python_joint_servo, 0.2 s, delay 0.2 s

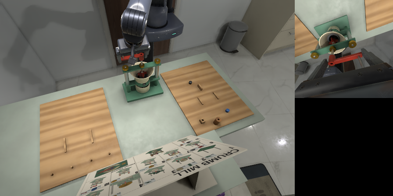R joints 31 54 42 -10 104 -26, 496 -308 1102, -38 4 -92, -10 -100 0, 105. Torso joints 584. Base. Camera 1036 -458 1582, -53 22 -82, 37 93 0
arm.servo_j([0.549, 0.947, 0.736, -0.167, 1.811, -0.461])
arm.gripper.move(0.105)
torso.move(0.584)
base.move(0.000, 0.000, 0.000)

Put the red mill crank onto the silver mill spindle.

arm.servo_j([0.549, 0.954, 0.750, -0.166, 1.790, -0.457])
arm.gripper.move(0.090)
